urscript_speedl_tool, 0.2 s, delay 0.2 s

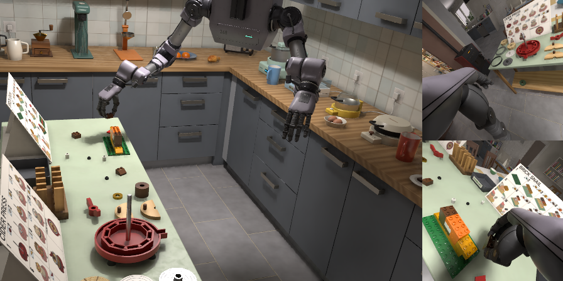R -392 765 1938, 1 100 -1, -73 0 -68, 25, tips 14 28 124, 22 67 125, 5 68 125, -12 42 56, -28 40 51. L 332 551 1403, 0 100 0, 41 0 91, 96, tips 15 12 123, 26 -105 124, 5 -106 125, -16 -106 122, -40 -102 103. Base. Camera 1730, 4 40 92, 99 -10 0

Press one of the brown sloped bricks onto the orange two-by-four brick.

speedl(in_tool([0.125, -0.003, 0.006, -0.01, 0.01, 0.70]), a=5) # right
rq_move(228) # right
set_thumb([0.000, 0.000, 0.000]) # right
set_index([0.000, 0.000, 0.000]) # right
set_middle([0.000, 0.000, 0.000]) # right
set_ring([0.000, 0.000, 0.000]) # right
set_little([0.000, 0.000, 0.000]) # right
speedl(in_tool([0.000, 0.000, 0.000, 0.00, 0.00, 0.00]), a=5) # left
rq_move(0) # left
set_thumb([0.000, 0.000, 0.000]) # left
set_index([0.000, 0.000, 0.000]) # left
set_middle([0.000, 0.000, 0.000]) # left
set_ring([0.000, 0.000, 0.000]) # left
set_little([0.000, 0.000, 0.000]) # left
set_base([0.000, 0.000, 0.00])
